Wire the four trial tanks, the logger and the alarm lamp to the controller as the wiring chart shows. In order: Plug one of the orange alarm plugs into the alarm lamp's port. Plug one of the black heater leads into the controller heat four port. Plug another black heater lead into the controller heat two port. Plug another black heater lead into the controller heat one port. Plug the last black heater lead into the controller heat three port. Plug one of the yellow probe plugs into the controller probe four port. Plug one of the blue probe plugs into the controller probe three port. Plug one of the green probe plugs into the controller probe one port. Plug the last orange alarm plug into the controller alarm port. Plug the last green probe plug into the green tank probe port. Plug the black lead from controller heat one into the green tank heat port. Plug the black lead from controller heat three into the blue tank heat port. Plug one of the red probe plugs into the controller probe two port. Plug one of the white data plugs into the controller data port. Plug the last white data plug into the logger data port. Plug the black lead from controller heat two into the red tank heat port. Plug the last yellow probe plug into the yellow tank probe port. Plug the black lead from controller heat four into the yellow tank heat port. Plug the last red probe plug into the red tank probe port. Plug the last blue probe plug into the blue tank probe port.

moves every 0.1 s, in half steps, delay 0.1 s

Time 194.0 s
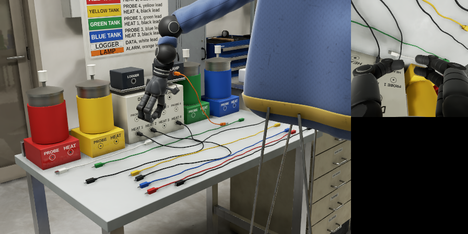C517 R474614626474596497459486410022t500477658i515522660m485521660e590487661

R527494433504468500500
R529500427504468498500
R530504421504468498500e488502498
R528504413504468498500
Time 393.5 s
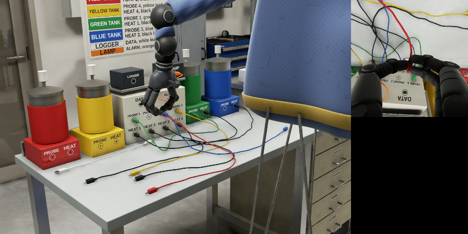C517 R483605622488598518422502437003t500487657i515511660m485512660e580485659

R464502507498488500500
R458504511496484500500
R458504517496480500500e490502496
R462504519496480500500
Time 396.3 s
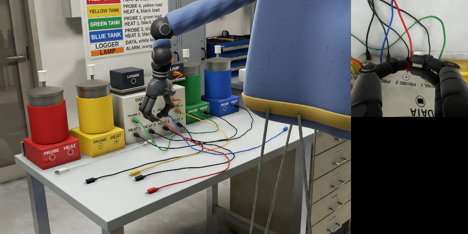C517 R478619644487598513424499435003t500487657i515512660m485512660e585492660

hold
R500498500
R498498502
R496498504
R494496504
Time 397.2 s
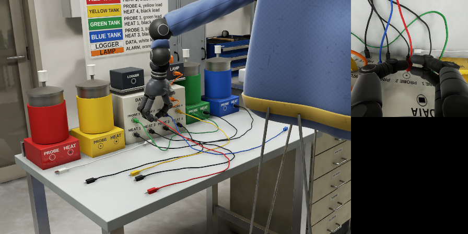C517 R477619646487598513424499435003t500487657i515511660m485512660e584493660

R496498504
R496498504e494498498
R498498504
R498496502
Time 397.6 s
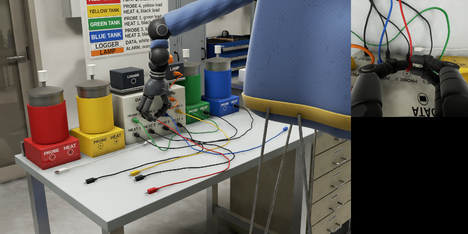C517 R476619648487598513424499435003t500487657i515511660m485512660e583492659

R500498502
hold
R500496500
hold
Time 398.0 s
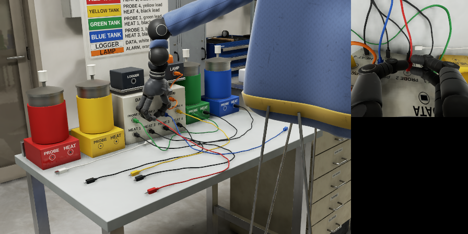C517 R475619649487598513424499435003t500487657i515512660m485513660e583492659

hold
R500496498t500507497i500493497m500493497
Rt500512494i500490495m500489495
Rt500512493i500489494m500488494
R498496500t500513492i500488493
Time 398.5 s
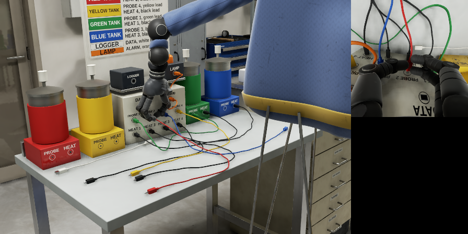C517 R475619649487598513424499435002t500487658i515512660m485513660e583492659

R498496502m500487493
R498496502
R496496502
R496496504
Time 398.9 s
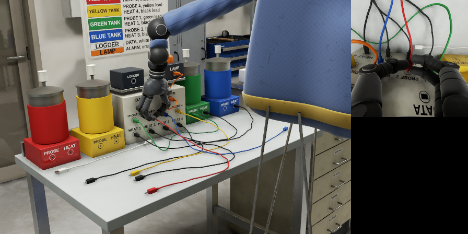C517 R475619649487598513424499435002t500487658i515512660m485513661e583492659

R496496504
hold
R496496504500502500500
R494496506
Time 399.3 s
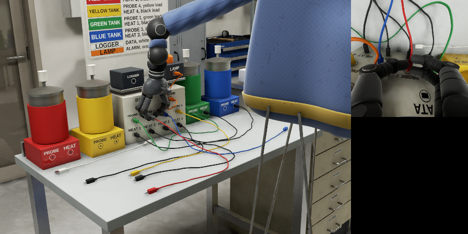C517 R474619650487598513424499435002t500487658i515512660m485513661e583492659

R494496506
R494496506
hold
R498496504
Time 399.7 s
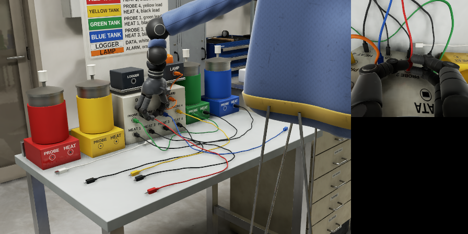C517 R474619651488598513423499436002t500488657i515512661m485513661e582492659

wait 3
Rt500510494i500490494m500489494
R498498500t500507497i500492496m500491496
R500496498t500505498i500494497m500493497
Rt500504498i500495497m500494497
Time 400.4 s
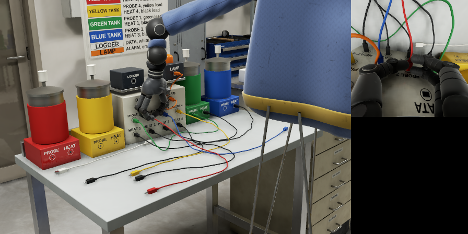C517 R474619651487598513423499436002t500487658i515512661m485513661e582492659

R500498498t500503498m500495497
Rt500503499i500496498
Rt500502499m500496498
Ri500497498
R502498496
hold
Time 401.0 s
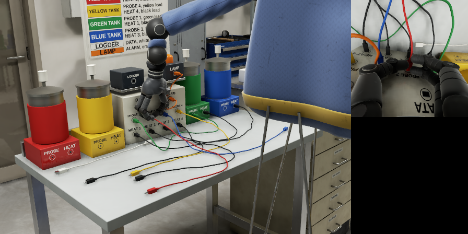C517 R474619651487598513423499436002t500487658i515512661m485512661e582492659

R504498494m500497498
Rt500501500
hold
hold
Rt500500499i500499499m500498498
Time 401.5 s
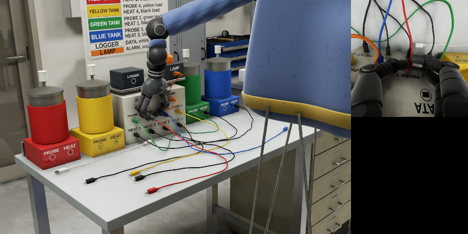C517 R474619651487598513423499436003t500487658i515512661m485513661e582492659

R502498494t500496500i500504499m500503499
Rt500491502i500509500m500508499
Rt500490502i500511500m500509499
Rt500493500m500507500
Ri500504500
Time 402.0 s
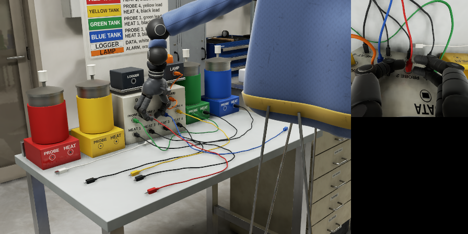C517 R474619650487598513423499436019t500478660i515520660m485520660e582492659

hold
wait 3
R502494498
R502492496
R500486494
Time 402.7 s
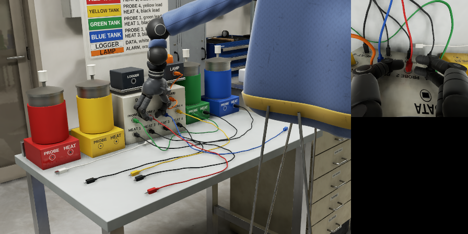C517 R474619651487598513423499436023t500476658i515523660m485522660e583492659

R500480492
R502474490
R504470486
R505462474500494500500
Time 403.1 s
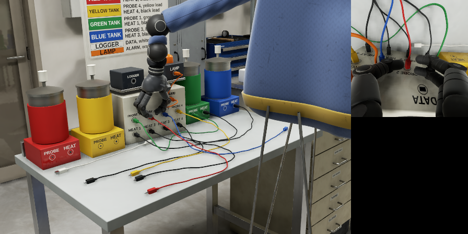C517 R474615649487598513423499436023t500476658i515523660m485522660e583491660

R505454454500486500500e500472502
R501450432500480500500
R496448416502476498500
R490458416502474498500
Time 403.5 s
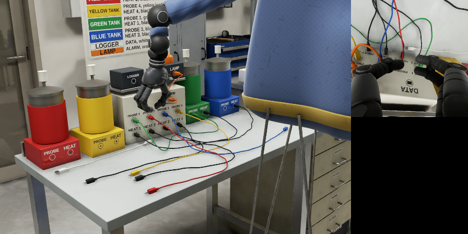C517 R475606638485598512431498428023t500476658i515523660m485522660e584485660

R481478426500470498500
R475494440500468498500
R469500447502468500500
R467502449502468500500e462498489
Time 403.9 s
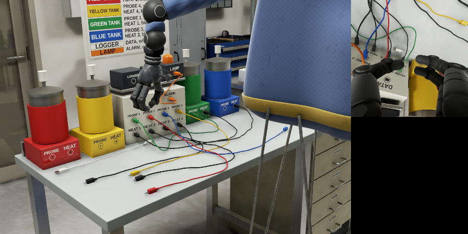C517 R470602624484598510449500414023t500476658i515523660m485522660e578483659

R465502447500466500500
R465502447502466500500
R465508445502466500500
R463510449502466500500
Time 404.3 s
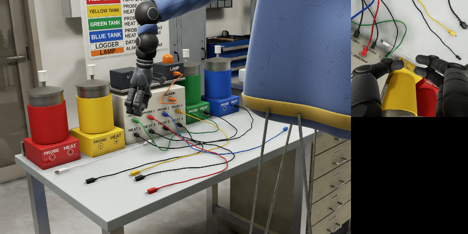C517 R463603613482598507472502404023t500476658i515523660m485522660e568483656

R459510451500466500500
R459510451500466500500e456506481
R457514451502466500500
R455514451502466502500
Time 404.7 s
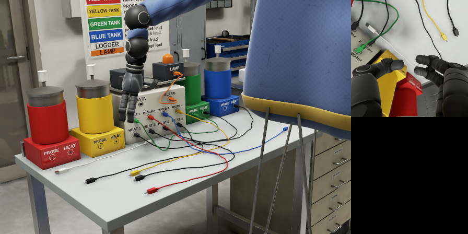C517 R454606602481598503498502400023t500476658i515523660m485522660e558484652

R457514453502468500500
R457514453502468500500e449506473
R455516451502466500500
R453514453502466502500
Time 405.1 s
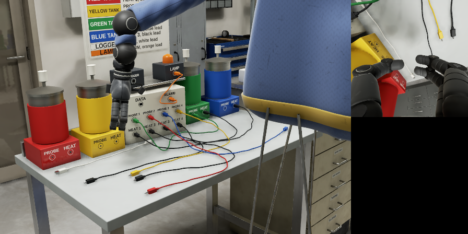C517 R444610592482598500523504403023t500476658i515523660m485522660e547485646

R453514453502468502500
R449516455502472500500
R435520455500476500500e435512453
R421522460500478500500
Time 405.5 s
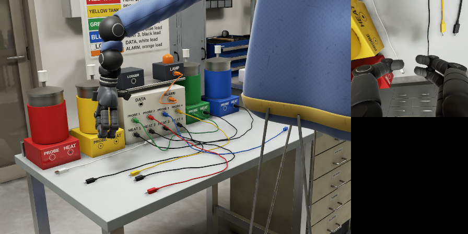C517 R433614583482598496544505411023t500476658i515523660m485522660e535487639

R411524466502478502500
R411524470502478502500
R415522476502480502500
R430522481502480502500
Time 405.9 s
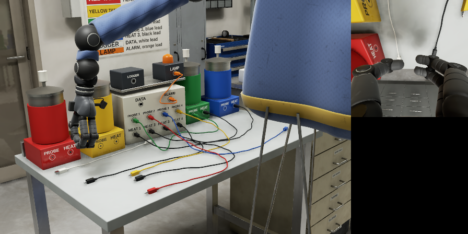C517 R414620576483598494559505419023t500476658i515523660m485522660e520490626

R448526487502480502500
R468530493502482502500
R486532496502484502500
R496534496502488502500
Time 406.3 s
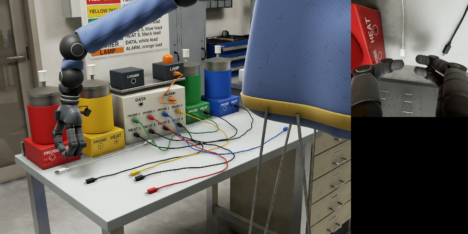C517 R404627574484598492570505429023t500476658i515523660m485522660e510494615

R502534498502490502500e492520486
R504530496500492502500
R502518496500496500500
R502510496502498500500
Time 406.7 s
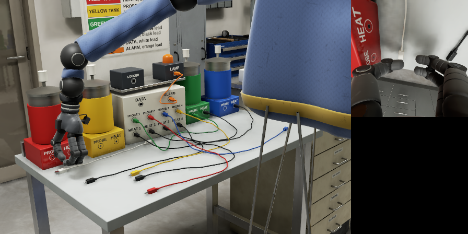C517 R404634573484598491575506434023t500476658i515523660m485522660e509497613

R500502496
hold
hold
R500502498
R498506498
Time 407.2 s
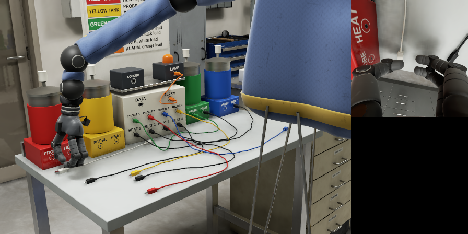C517 R404635573484598492575506434023t500476658i515523660m485522660e508498612

R496512500
R496514500
R498516498
R500514498
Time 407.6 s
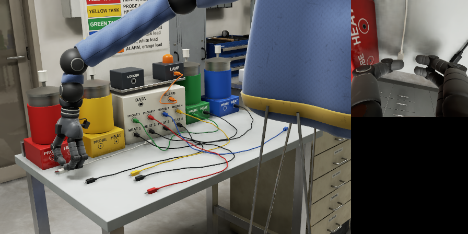C517 R403638574485598492575506434023t500476658i515523660m485522660e508500611

R500514498
R500512498
R502506496
R504504494500500500500
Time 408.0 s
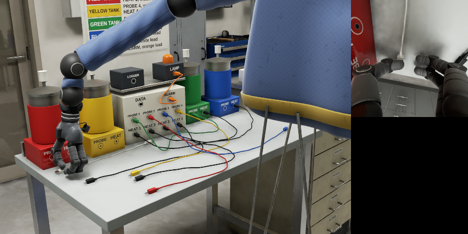C517 R403641573484598492575506434023t500477657i515523660m485522660e507503610

R510502490
R514502484t500498502
R518502480
R520502478
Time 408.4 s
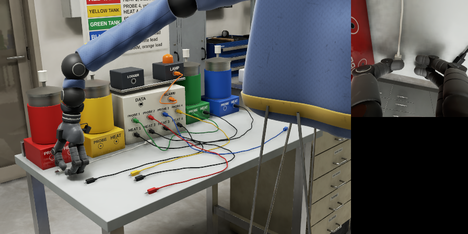C517 R404641572484598492575507434023t500477658i515523660m485522660e508503611

R520502480t500499502
R516500482t500501500
R512498486
R508494492
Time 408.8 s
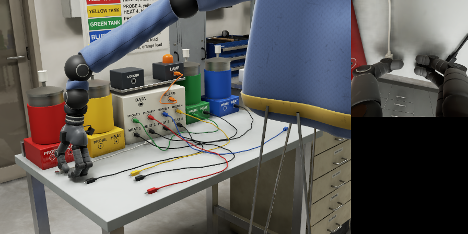C517 R408642568484598492575507434024t500475660i515523660m485522660e509503612

R504486498
R502480498
R500484500e498490500
R500490504
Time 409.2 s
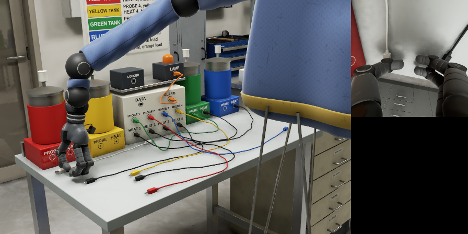C517 R409640567484598492575507434024t500476659i515523660m485522660e510502613

R496494508
R492496514
R490498518
R490498518
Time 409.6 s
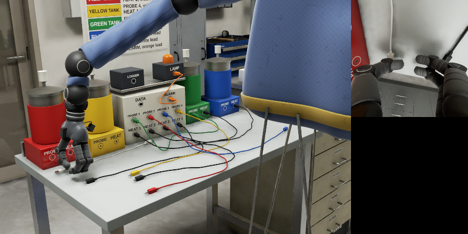C517 R408639570484598492575506434024t500476659i515523660m485522660e510501614

R492496512
R494496506
R498496502
R500498500
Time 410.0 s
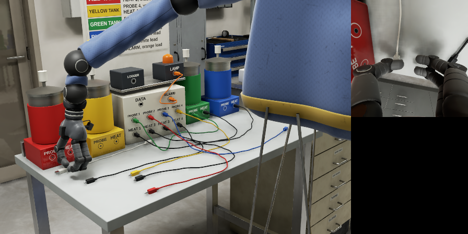C517 R406639573484598492575506434024t500476659i515523660m485522660e510501613

hold
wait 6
Rt500492500i500508500m500509500
R498494496498500498500t500486503i500517507m500517507
R496490496t500483512i500519516m500520516
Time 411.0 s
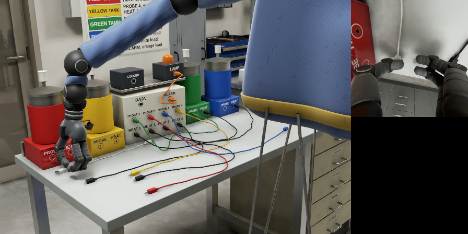C517 R406639573484598492575506434026t500475659i515524660m485524660e510501613

R496486496498500498500t500481517i500515515
R496484496498500498500m500507508
R496484496498500498500i500505504m500505504
R496486498498500498500t500496502
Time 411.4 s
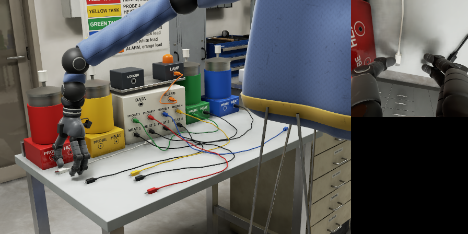C517 R405636573486598490575504434069t500452675i515545676m485544676e509500613

R498488498498500498500t500500499
R498490496498500498500t500501499
R498492496
hold
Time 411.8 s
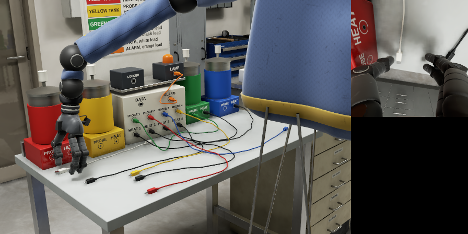C517 R404634573487598488575502434075t500450677i515548678m485548678e509499612

hold
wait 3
R502500500
R504502502
R504506502
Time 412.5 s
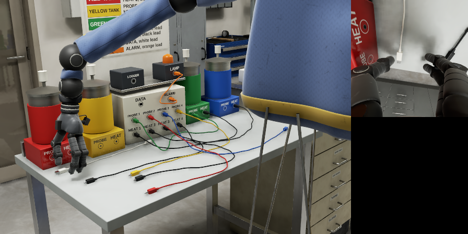C517 R404634573487598488575501434075t500450677i515548678m485548678e508499612

R504508502
R504512500
R502512498
R502510496
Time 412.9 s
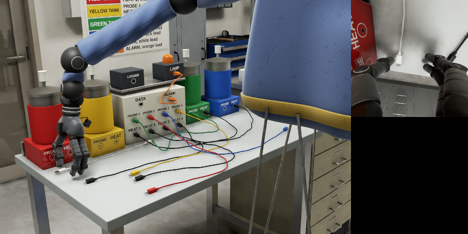C517 R405637574487598488575501434075t500450677i515548678m485548678e509500613

R502508496
R504504494
R508502492
R512502488
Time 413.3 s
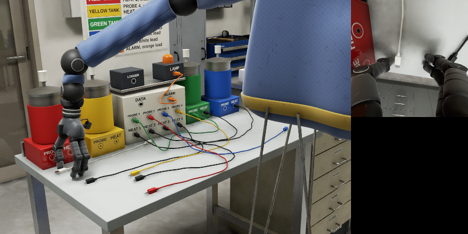C517 R405638573488598488575501434074t500450677i515546678m485548678e509501612

R514500484i500503501
R516500480i500505501
R518502480i500506501
R518502482e500500500
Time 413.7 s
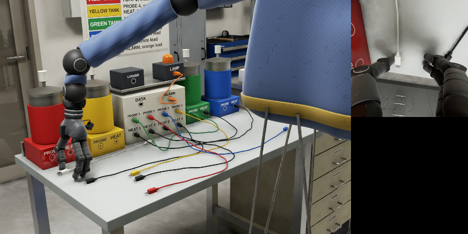C517 R408638570488598488575501434073t500450677i515545678m485548678e510501613

R516502484500500500500i500506501
R510502486i500506501
R506500492i500506501
R502494496
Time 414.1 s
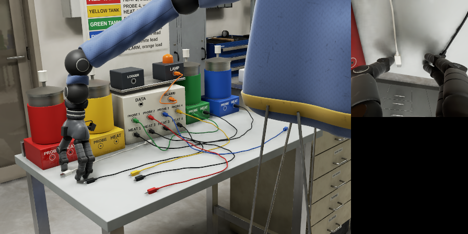C517 R410638568488599488575501434074t500450677i515547678m485548678e510500614

R500488500
R498484502i500501500
R496482502i500497499
R496486502i500496499
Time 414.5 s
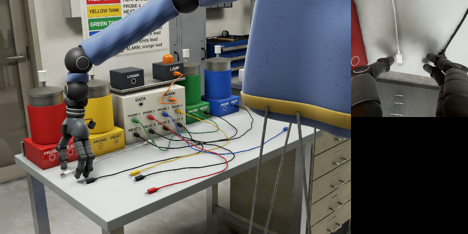C517 R410636569488598488575501434077t500450677i515552679m485548678e510499614

R498488500
R498492500
hold
R500498498
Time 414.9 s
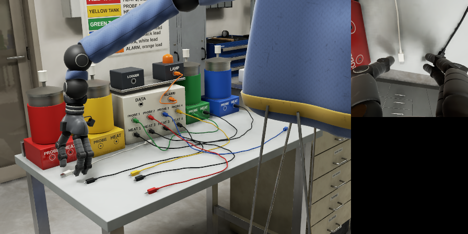C517 R409634569488598488575501434075t500450677i515549678m485548678e510498615

hold
Rt500504496i500496497m500496496
Rt500509490i500488485m500488484
R500496498500498500500t500512485i500487483m500487483
R500494500500494500500t500512486i500489487m500489488
R500494502502494500500t500509491i500490494m500490495
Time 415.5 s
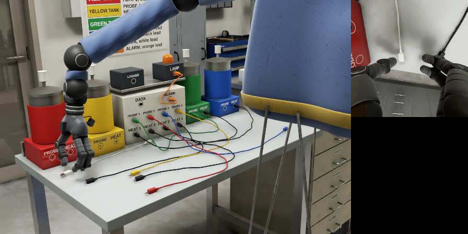C517 R409634569488598487576501435054t500459667i515537666m485536665e510498615

R498496502502494500500i500490498m500490498
R496496502500492500500t500503499i500495499m500494499
R494498506500490500500t500504500i500495500m500496500
R492500508500490502500t500505500
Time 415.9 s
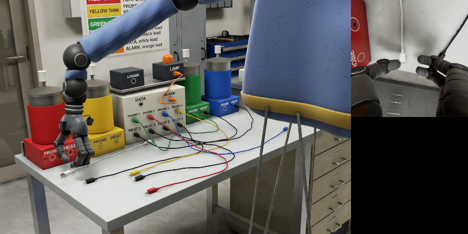C517 R409634570488599487579501439034t500469658i515526660m485525660e510497614

R492506508502488502500t500503500i500501500m500501500
R492510510502486500500t500505499i500499499m500498499
R490514510500486500500t500502500i500499500m500499500
R492514508500488500500t500502499i500497499m500497499
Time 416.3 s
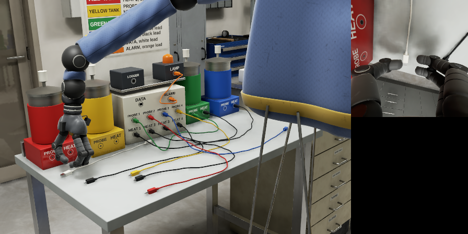C517 R407635573489599487584502446028t500473658i515525660m485524660e508497612

R496514504502492502500t500505498i500494498m500494498
R498514500502496502500t500501500i500499500m500499500
R502516500t500499501i500501501m500502501
R502516500i500503502
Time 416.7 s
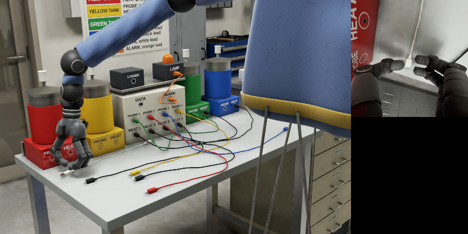C517 R406639574490599486588503452020t500478657i515520658m485520658e507499610

R502514498
R502510496
R502504496
R500502498
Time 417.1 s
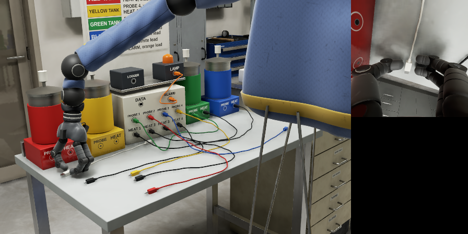C517 R406642574490599486588503452025t500475658i515523660m485523660e507501610

hold
hold
R500496498500498500500
hold
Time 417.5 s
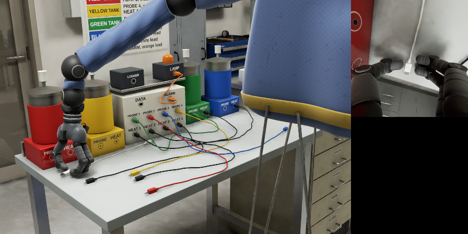C517 R406643574490599486588503452025t500475658i515523660m485523660e507502609

hold
R502496496
hold
hold
R500498498t500505501i500496500m500496501
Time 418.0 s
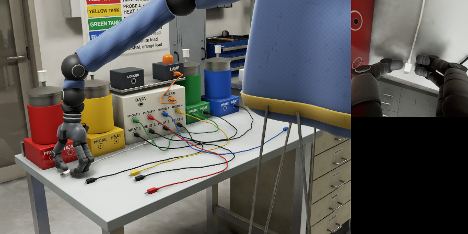C517 R406642574490599486588503453025t500475658i515523660m485523660e507501610

Rt500506501i500495500
Ri500495500m500495500
Rt500504500i500495500m500494500
Ri500495500m500494500
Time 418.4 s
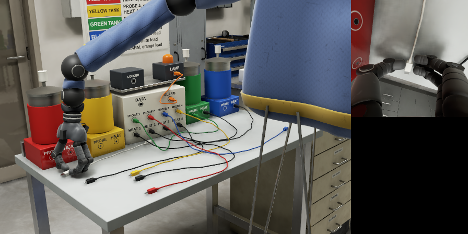C517 R406643574490599486588503453015t500481659i515519660m485519660e507501610

Rt500503500i500495500m500495500
Rt500503500i500495500m500494500
Rt500499499i500495499m500500499
Ri500494499
